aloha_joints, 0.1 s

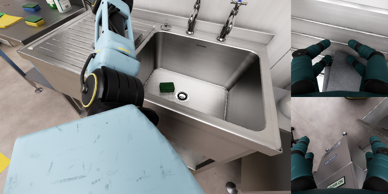R joints 144 54 -126 110 -59 91 136, 418 -242 1033, 0 0 -100, 0 100 0, 112, tips 19 -66 131, 19 66 131, -19 66 131, -19 -66 131. L joints 140 64 95 45 74 47 -152, 180 913 933, 35 55 -76, 84 -54 0, 33, tips 19 24 131, 19 -25 131, -19 -25 131, -19 24 131. Torso joints 610. Camera 77 71 1302, 20 56 -80, 94 -34 0
[2.439, 1.120, 1.664, 0.785, 1.298, 0.822, -2.650, 0.29, 0.019, 0.024, 0.131, 0.019, -0.025, 0.131, -0.019, -0.025, 0.131, -0.019, 0.024, 0.131, 2.522, 0.943, -2.204, 1.915, -1.031, 1.586, 2.372, 1.00, 0.019, -0.066, 0.131, 0.019, 0.066, 0.131, -0.019, 0.066, 0.131, -0.019, -0.066, 0.131, 0.610]

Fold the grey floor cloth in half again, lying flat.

[2.429, 1.132, 1.687, 0.781, 1.295, 0.810, -2.655, 0.29, 0.019, 0.024, 0.131, 0.019, -0.025, 0.132, -0.019, -0.025, 0.131, -0.019, 0.024, 0.131, 2.522, 0.943, -2.204, 1.915, -1.031, 1.586, 2.373, 1.00, 0.019, -0.066, 0.131, 0.019, 0.066, 0.131, -0.019, 0.066, 0.131, -0.019, -0.066, 0.131, 0.610]
